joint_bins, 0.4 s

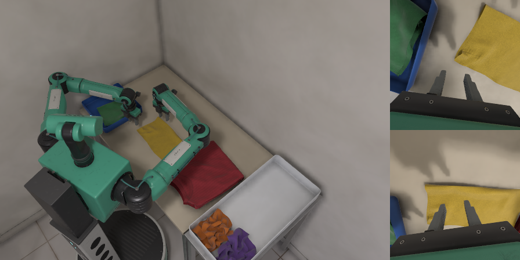R joints 89 9 -93 77 -90 88 72, 625 47 111, -1 -1 -100, -6 -100 1, 40. L joints 90 46 -96 116 -93 85 -112, 510 183 100, 0 0 -100, -4 -100 0, 40. Torso joints 606. Base. Camera -299 -758 1543, 52 33 -79, 54 -84 0

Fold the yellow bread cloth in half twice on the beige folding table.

118 99 120 87 124 117 152 92 118 121 123 118 118 120 89 92 130 128 128 128
